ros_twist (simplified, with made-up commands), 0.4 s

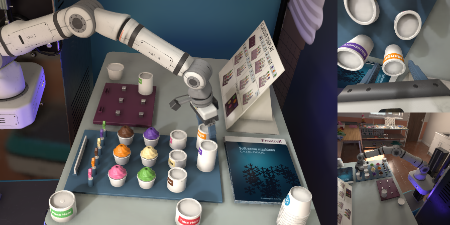R 763 -284 82, 24 8 -97, -28 96 1, 74. Camera 495 -1275 853, 11 81 -57, 99 -10 6

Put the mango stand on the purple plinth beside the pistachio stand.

twist: {linear: {x: 0.001, y: 0.000, z: -0.011}, angular: {x: 0.00, y: 0.00, z: 0.00}}
gripper: {position: 0.048}
